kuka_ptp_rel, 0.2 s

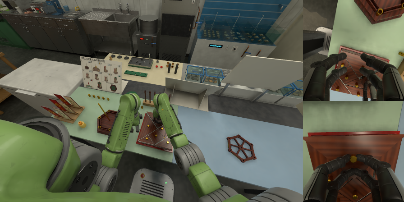R joints -32 2 52 45 138 121 -100, 485 53 925, 2 0 -100, 1 -100 0, 8, tips 19 -12 145, 18 12 145, -18 6 145, -18 -3 146. L joints -3 -52 85 81 116 151 -45, 362 187 1018, -1 2 -100, 96 27 0, 30, tips 18 23 147, 18 -23 146, -18 -23 147, -18 23 147. Torso joints 820. Base. Camera 105 19 1659, 59 14 -79, 24 -97 0

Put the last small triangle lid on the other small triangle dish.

R: PTP_REL {A1 -0.04, A2 0.06, A3 -0.48, A4 0.05, A5 0.32, A6 -0.56, A7 0.36}
R: GRIP(0.0)
L: GRIP(29.7)
